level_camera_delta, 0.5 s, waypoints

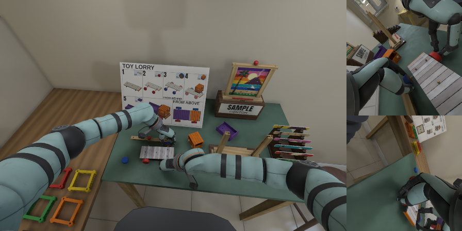R -24 667 268, 2 94 34, -100 0 4, 3, tips 12 31 105, 17 47 105, 3 47 105. L -26 664 379, -1 99 -12, -100 0 6, 15, tips 13 -20 105, 12 -57 105, 6 -38 53. Base. Head 6 49. Camera 686, 0 77 64, 100 0 0

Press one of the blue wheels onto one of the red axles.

R500500500500500500499t501500499i500500500m500499500 L500500495500500500485t501486497i502514496m500500500 B500500500 E501500
